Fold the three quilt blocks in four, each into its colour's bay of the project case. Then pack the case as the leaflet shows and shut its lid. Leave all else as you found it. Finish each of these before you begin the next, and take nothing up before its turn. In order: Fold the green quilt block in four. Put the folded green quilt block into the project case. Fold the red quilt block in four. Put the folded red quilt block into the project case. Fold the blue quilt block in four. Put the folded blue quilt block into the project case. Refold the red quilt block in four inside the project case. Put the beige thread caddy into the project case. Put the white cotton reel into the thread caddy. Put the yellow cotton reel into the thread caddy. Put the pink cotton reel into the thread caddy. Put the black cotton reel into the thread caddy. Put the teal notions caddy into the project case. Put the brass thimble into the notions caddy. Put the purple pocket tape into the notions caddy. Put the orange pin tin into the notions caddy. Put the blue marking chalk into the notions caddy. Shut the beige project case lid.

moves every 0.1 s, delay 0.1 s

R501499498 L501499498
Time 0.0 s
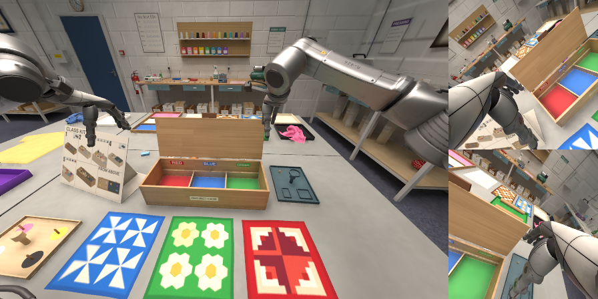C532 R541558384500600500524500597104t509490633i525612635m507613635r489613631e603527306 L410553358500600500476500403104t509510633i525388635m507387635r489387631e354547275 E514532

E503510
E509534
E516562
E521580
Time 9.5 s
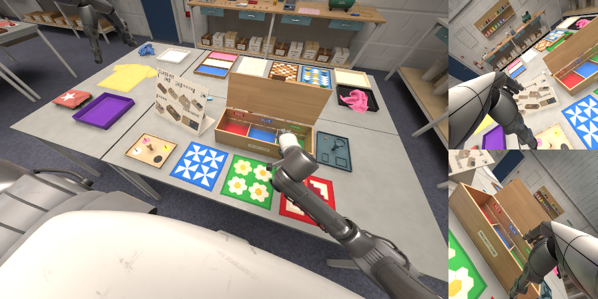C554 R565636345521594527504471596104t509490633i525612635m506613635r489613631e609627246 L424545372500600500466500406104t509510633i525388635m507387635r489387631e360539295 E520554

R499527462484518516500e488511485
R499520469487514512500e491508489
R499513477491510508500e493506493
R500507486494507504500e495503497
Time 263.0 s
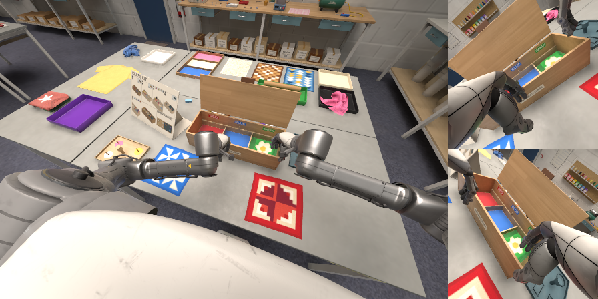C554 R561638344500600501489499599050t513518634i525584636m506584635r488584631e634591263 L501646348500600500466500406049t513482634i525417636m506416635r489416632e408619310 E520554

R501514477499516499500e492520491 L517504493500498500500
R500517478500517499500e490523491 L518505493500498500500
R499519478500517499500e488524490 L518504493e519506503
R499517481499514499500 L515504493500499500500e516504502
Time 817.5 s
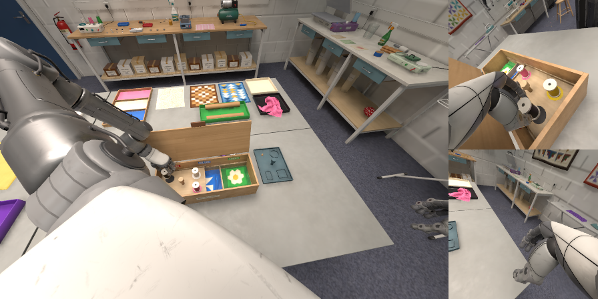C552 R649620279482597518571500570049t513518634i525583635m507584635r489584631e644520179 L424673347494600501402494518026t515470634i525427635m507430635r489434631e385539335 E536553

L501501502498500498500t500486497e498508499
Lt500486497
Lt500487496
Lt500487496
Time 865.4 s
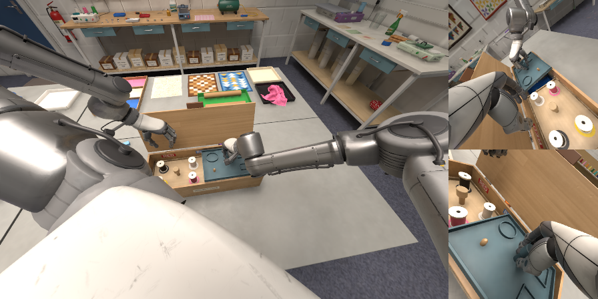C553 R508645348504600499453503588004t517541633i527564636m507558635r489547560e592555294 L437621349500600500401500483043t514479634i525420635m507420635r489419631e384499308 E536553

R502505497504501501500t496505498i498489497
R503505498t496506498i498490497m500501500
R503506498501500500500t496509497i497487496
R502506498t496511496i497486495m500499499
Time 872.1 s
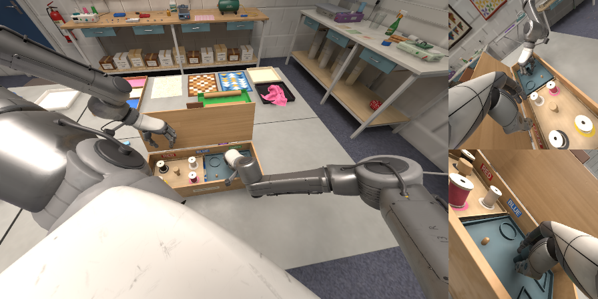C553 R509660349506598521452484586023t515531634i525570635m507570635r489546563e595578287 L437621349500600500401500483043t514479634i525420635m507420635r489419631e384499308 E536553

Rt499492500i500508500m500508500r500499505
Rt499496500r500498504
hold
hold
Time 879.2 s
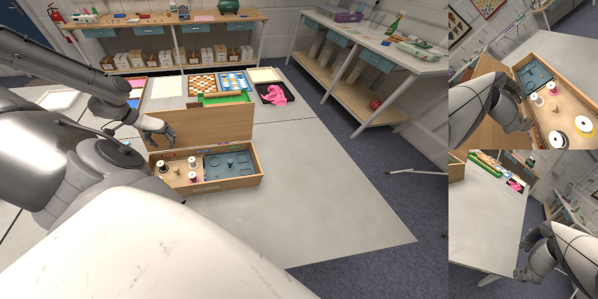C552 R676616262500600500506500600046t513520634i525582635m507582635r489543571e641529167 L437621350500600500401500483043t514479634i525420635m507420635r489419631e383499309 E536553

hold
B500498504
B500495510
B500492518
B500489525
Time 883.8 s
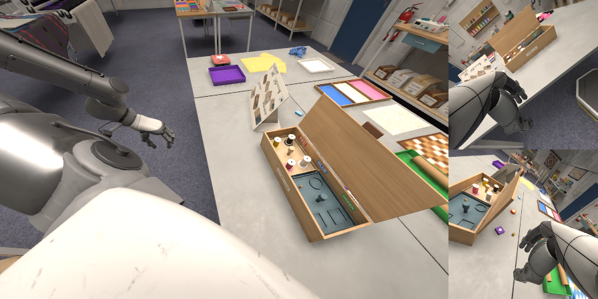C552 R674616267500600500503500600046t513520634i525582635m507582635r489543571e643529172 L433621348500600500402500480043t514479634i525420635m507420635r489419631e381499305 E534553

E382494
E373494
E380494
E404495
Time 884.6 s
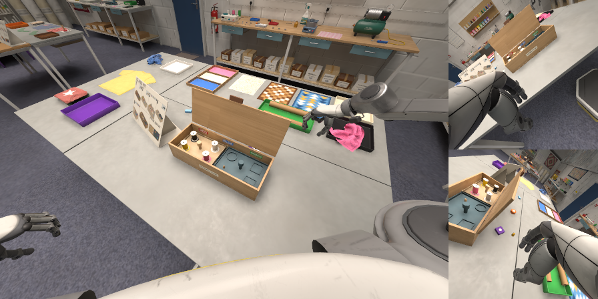C550 R600617378500600500432500573046t513520634i525582635m507582635r489543571e645530288 L372622266500600500444500417043t514479634i525420635m507420635r489419631e364500199 E489550

hold
hold
hold
R497504507500499500500t500502500m500499500
R493509515500497500500t501505500i500496500m500495500
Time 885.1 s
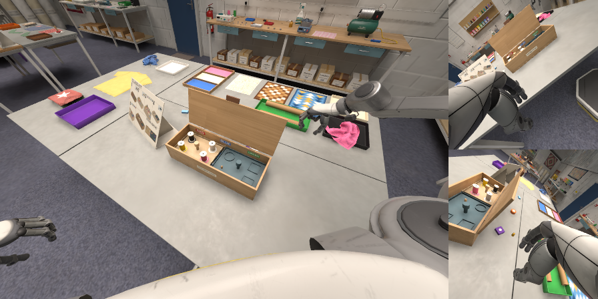C550 R599617379500600500431500572046t513520634i525582635m507582635r489543571e644530290 L371622265500600500445500416043t514479634i525420635m507420635r489419631e365500197 E488550

R489514523500496500500
R486517528500495500500t501504500i500496500m500496500
R484518528500495500500t500502500i500500501m500499500
R483517526501495499500t501510498i500496500m500495499r500500498
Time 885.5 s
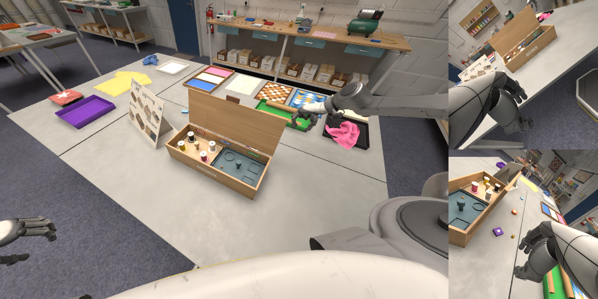C550 R593623390500600499426500567036t514525634i525578635m507577635r489543571e640537300 L371622265500600500445500416043t514479634i525420635m507420635r489419631e365500197 E488550

R482517524501495499500t500501500i500498500m500499500r500501500
R480518524501495500500t500505499i500496499m500497499r500500499
R479519523501495500500t499496501i501500500m500502501r500500501
R478518523501495500500
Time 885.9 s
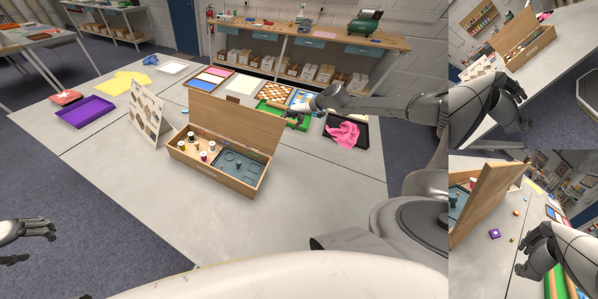C550 R585632401500600499421500561028t515530633i525574635m507574635r489544571e633546312 L371622265500600500445500416043t514479634i525420635m507420635r489419631e365500197 E488550

R475516522501496499500i500501501
R472516521501497499500
R469515522501498500500
R467514523501498500500
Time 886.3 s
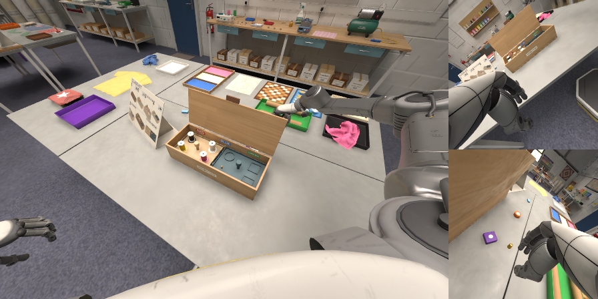C550 R574639411500600499418501557033t515526634i526576636m507576636r489543571e622555323 L371622264500600500445500416043t514479634i525420635m507420635r489419631e365500197 E488550

R466514523501498500500
R466514521501498499500
R469516517501498499500
R474517514501498500500
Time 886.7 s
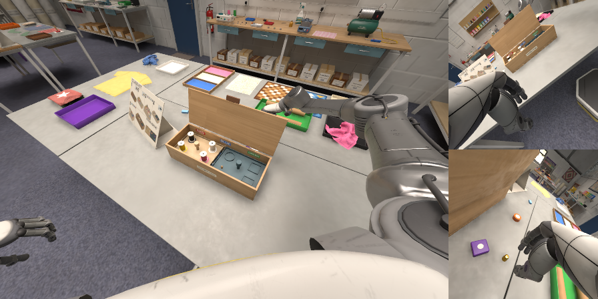C550 R560646421500600499416501554033t515526634i526576636m507576636r489543571e608564332 L372622264500600500445500416043t514479634i525420635m507420635r489419631e365500197 E488550

R482520507
R489522502501499500500
R495522498
R497520497
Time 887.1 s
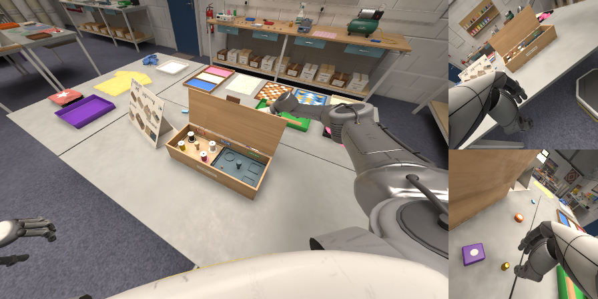C550 R553655424500600500415500552033t515526634i526576636m507576636r489543571e597573336 L372622264500600500445500416043t514479634i525420635m507420635r489419631e365500196 E488550

R499512497
R500503498
hold
hold
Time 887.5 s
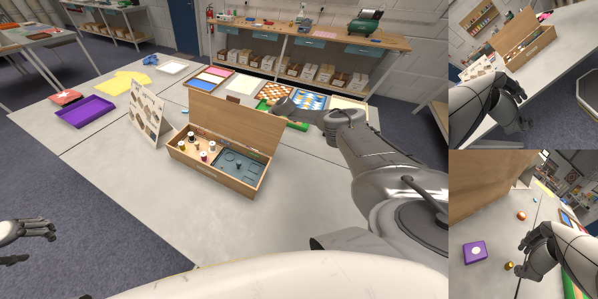C550 R552660423500600500415500552033t515526634i526576636m507576636r489543571e594577336 L372622264500600500445500416043t514479634i525420635m507420635r489419631e365500197 E488550

R501499499
hold
R501501499
R501504498
R501508498500501500500
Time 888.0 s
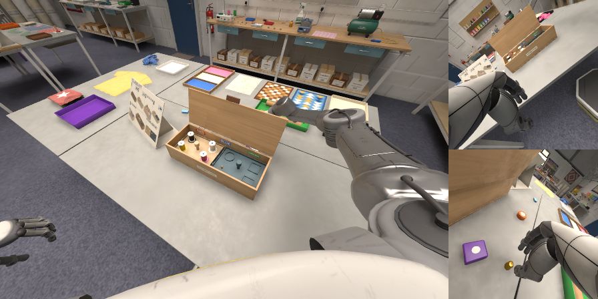C550 R552660423500600500415500552033t515526634i526576636m507576636r489543571e594577336 L372622264500600500445500416043t514479634i525420635m507420635r489419631e365500197 E488550

R501511498501501501500
R501512498501501501500
R502512498501502501500
R502512498
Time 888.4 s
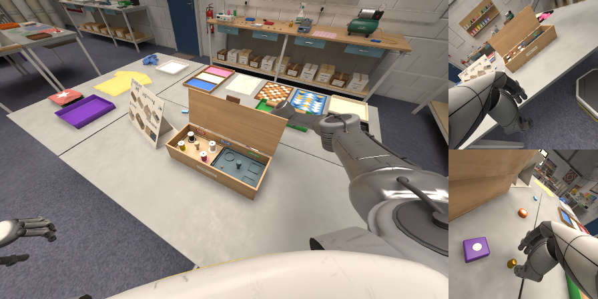C550 R552665423499600501415499553033t515526634i526576636m507576636r489543571e592581335 L372622264500600500445500416043t514479634i525420635m507420635r489419631e365500197 E488550

R502512498
R501512498501501501500
R501513498501502501500
R501511498
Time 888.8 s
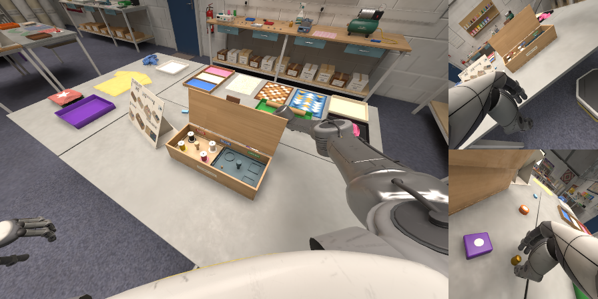C550 R553671423498600501417497555033t515526634i526576636m507576636r489543571e590586334 L372622264500600500445500416043t514479634i525420635m507420635r489419631e365500197 E488550

R501508498501501500500
R501505498
R500502498
hold
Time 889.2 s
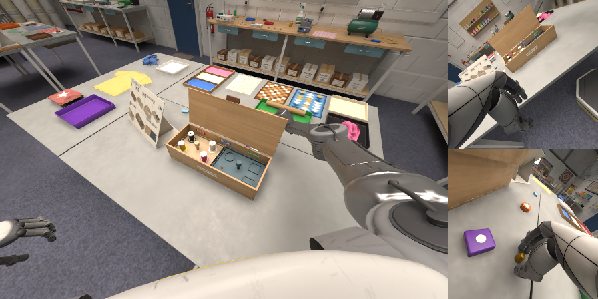C550 R553675423498600502417497556033t515526634i526576636m507576636r489543571e588589333 L372622264500600500445500416043t514479634i525420635m507420635r489419631e365500197 E488550

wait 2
R501499498
hold
R501500498
hold
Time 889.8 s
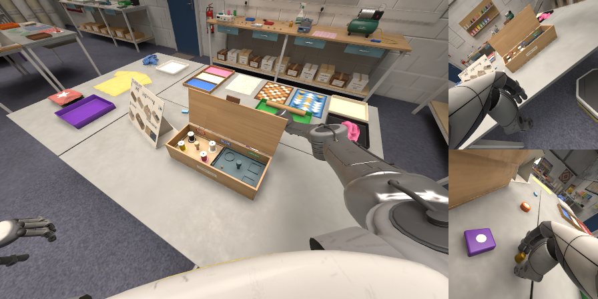C550 R553675423498600502417497556033t515526634i526576636m507576636r489543571e588590333 L372622264500600500445500416043t514479634i525420635m507420635r489419631e365500197 E488550

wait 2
Rt501504500i500495500m500496500
Rt501507500i500491500m500492500
Rt502510500i500493499m500490499
Rt501504500i500493499m500494499
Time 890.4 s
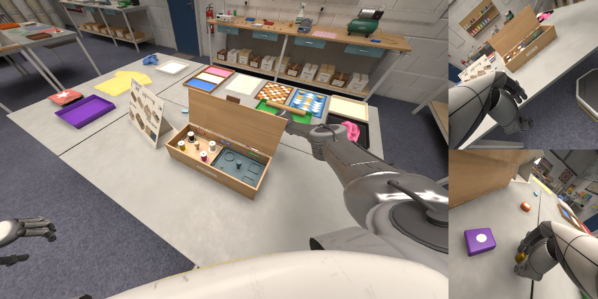C550 R553675423498600502417497556026t515530634i526571636m507572636r489543571e588590333 L372622264500600500445500416043t514479634i525420635m507420635r489419631e365500197 E488550

Rt501504500i500495500m500495500
Rt501504500
Rt500504499i499500499m500499499r500500499
Rt501508497i499498498m500498498r500500497
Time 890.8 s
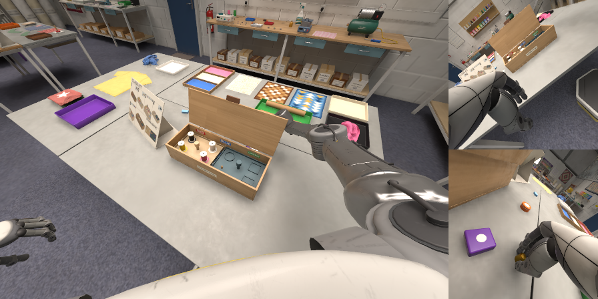C550 R553675423498600502417497556014t516535635i526565636m507565636r489543571e588590333 L372622264500600500445500416043t514479634i525420635m507420635r489419631e365500197 E488550

Rt500508497
Rt500507498i499495499m500496499r500500497
Rt500506499i499494499r500500497
Rt500506499r500500497
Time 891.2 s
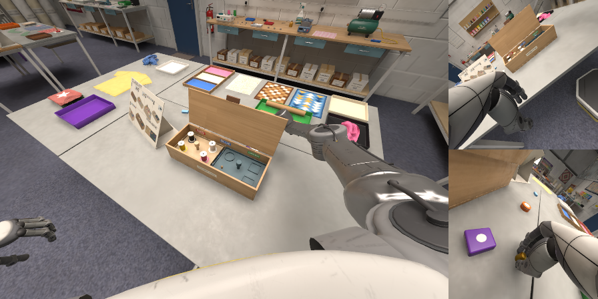C550 R553675423498600502417497556012t516537634i525566635m507565635r489544568e588590333 L372622264500600500445500416043t514479634i525420635m507420635r489419631e365500197 E488550

Rt500507498r500500497
Rt500508498i500496499r500501497
Rt500508498r500501497
Rt500508498r500501497
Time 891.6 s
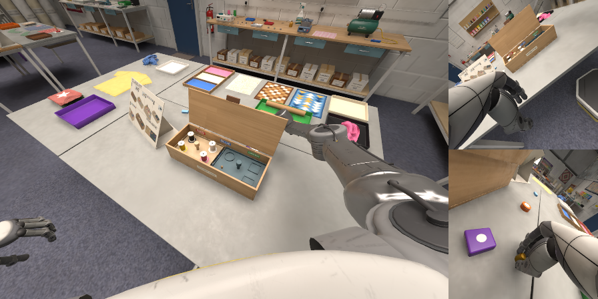C550 R553675423498600502417497556012t516536634i526565636m507564635r489544564e588590333 L372622264500600500445500416043t514479634i525420635m507420635r489419631e365500197 E488550

Rt500508498r500501498
Rt500508498
Rt500507498r500502499
R501493499t500507498
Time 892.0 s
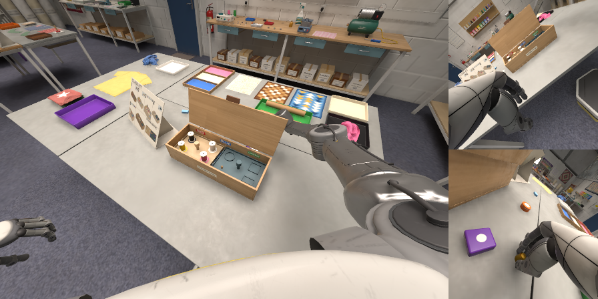C550 R553675423498600502417497556012t516536634i526565636m507564635r489545561e588590333 L372622264500600500445500416043t514479634i525420635m507420635r489419631e365500197 E488550

R501483499t500507498
R502473499500499500500t500507498
R502465499500498501500t500507498
R502460499500498501500t500508498
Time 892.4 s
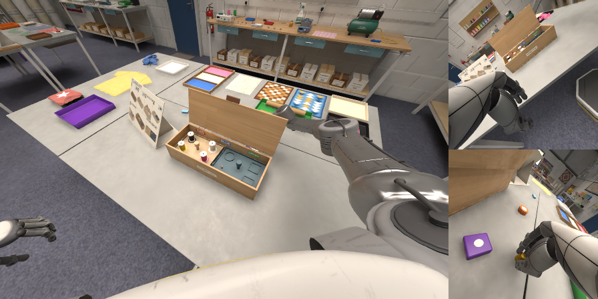C550 R553667423498600503417497555012t516536634i526565636m507564635r489547560e593584333 L372622264500600500445500416043t514479634i525420635m507420635r489419631e365500197 E488550

R503459499499498500500t500508498
R502459499499498500500t500507498
R501459500500498500500t500507498
R502459498499498500500t500507498
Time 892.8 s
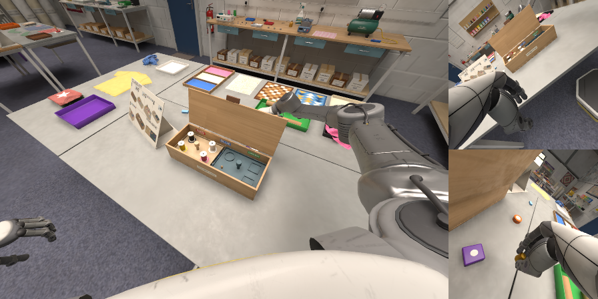C550 R554650423498600502415497553012t516536634i526565636m507564635r489547560e601571334 L372622264500600500445500416043t514479634i525420635m507420635r489419631e365500197 E488550

R503459497499498500500t500507498m500498499
R504458496t500507498
R505458495499499500500t500507498
R506458494t500507498
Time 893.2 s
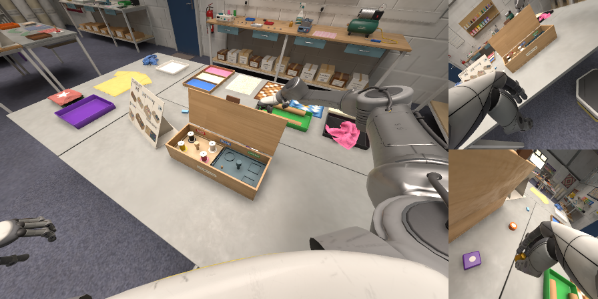C550 R555633422498600502414497551012t516536634i526565636m507564635r489547560e607559334 L372622264500600500445500416043t514479634i525420635m507420635r489419631e365500197 E488550

R507458494499499499500t500507498
R507459493t500507498
R507460492499499499500t500507498
R507462491t500507498i499495498e506475495
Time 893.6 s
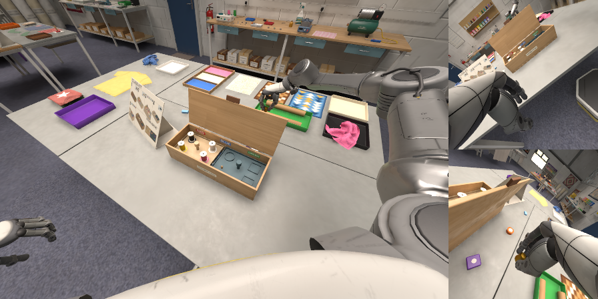C550 R558615419500600501414499550012t516536634i526565636m507564635r489547560e612547332 L372622264500600500445500416043t514479634i525420635m507420635r489419631e365500197 E488550

R507463491499499500500t500507498e505476495
R505463488499498500500t500507498
R501462483t500507498
R497462477t500507498i499496499
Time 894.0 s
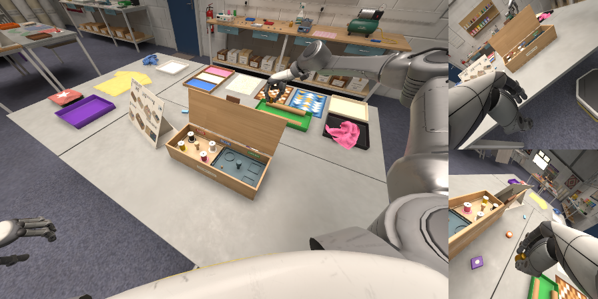C550 R560600415500600501413500549012t516536634i526565635m507564635r489547560e615536328 L372622264500600500445500416043t514479634i525420635m507420635r489419631e365500197 E488550

R493464472t500507498
R491470469499499500500t500507498
R489479469t500507498
R487489469t500507498
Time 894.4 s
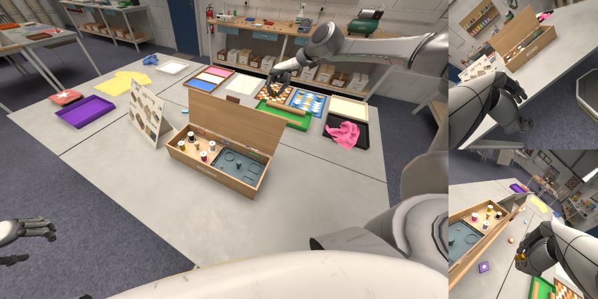C550 R557586404501600501412500548012t516536634i526565635m507564635r489547560e621525321 L372622264500600500445500416043t514479634i525420635m507420635r489419631e365500197 E488550

R486495468499499501500t500507498
R485498467500498501500t500507498
R484499466500498500500t500507498
R482500464499498500500t500507498
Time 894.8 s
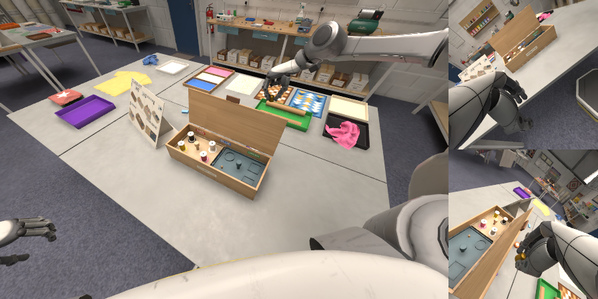C550 R550584390501600501411500546012t516536634i526565635m507564635r489547560e626521315 L371622264500600500445500416043t514479634i525420635m507420635r489419631e365500197 E488550

R479499462t500507498
R479500465t500507498
R483500472500499500500t500507498
R490500481t500507498
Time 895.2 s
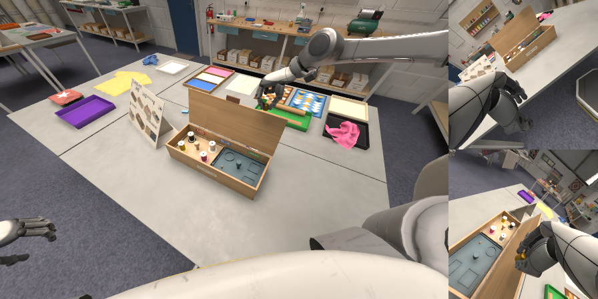C550 R542584376501600501411500545012t516536634i526565635m507564635r489547560e628518311 L372622265500600500445500416043t514479634i525420635m507420635r489419631e365500197 E488550

R496499491499499501500t500507498
Rt500507498
Rt499507498
Rt499507498
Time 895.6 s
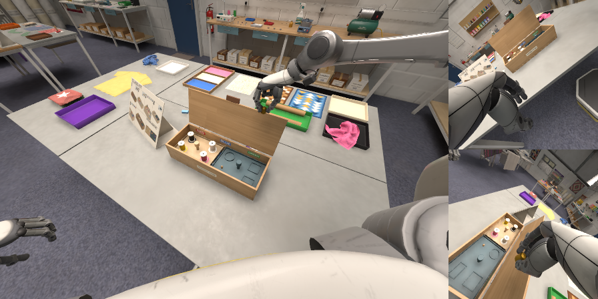C550 R540584372500600500410500544012t516536634i526565635m507564635r489547560e629517310 L371622265500600500445500416043t514479634i525420635m507420635r489419631e365500197 E488550

Rt499507498
R499499499t499507498
R493499498501499502500t499507498
R484499496501498505500t499507498
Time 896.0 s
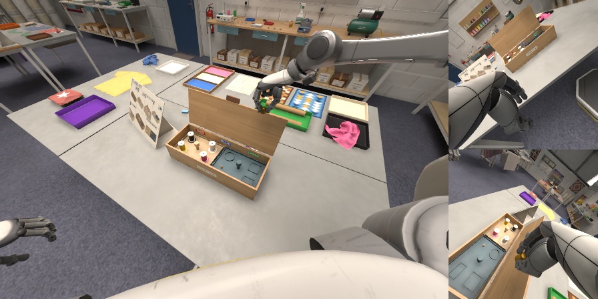C550 R539584372500600500410500544012t516536634i526565635m507564635r489547560e629517310 L372622265500600500445500416043t514479634i525420635m507420635r489419631e365500197 E488550

R476500495501497508500t499507498
R471500495501497510500t499507498
R469500495501497511500t499507498
R468500495501498511500t499507498i499495498
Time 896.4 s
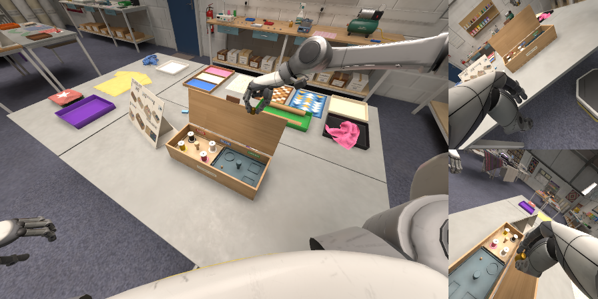C550 R528584371488599501409489540012t516536634i526565635m507564635r489547560e627520313 L371622265500600500445500416043t514479634i525420635m507420635r489419631e365500197 E488550

R468500494501499511500t499507498
R468500494501500511500t499507498
R468501494501501511500t499507498
R469502495501502511500t499507498
